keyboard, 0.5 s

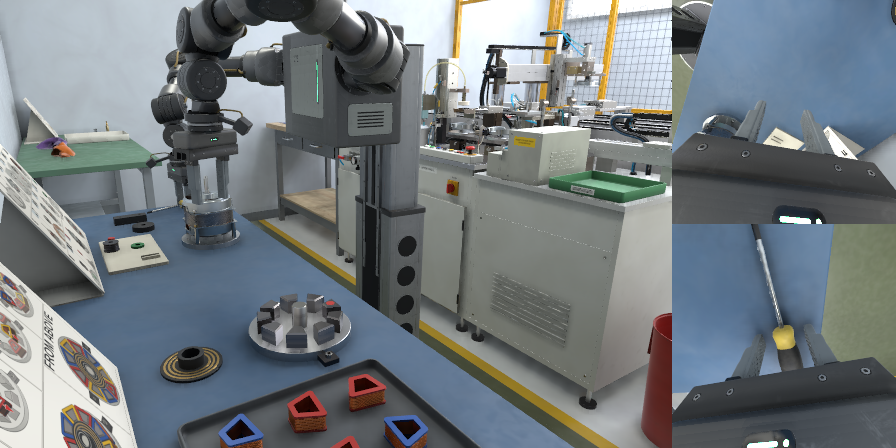R -471 374 1438, 0 100 0, -65 0 76, 55. L -241 215 886, -1 100 -1, -61 -1 -79, 50. Base. Camera 390, 0 30 96, 100 1 0

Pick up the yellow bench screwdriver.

R> r1 x55
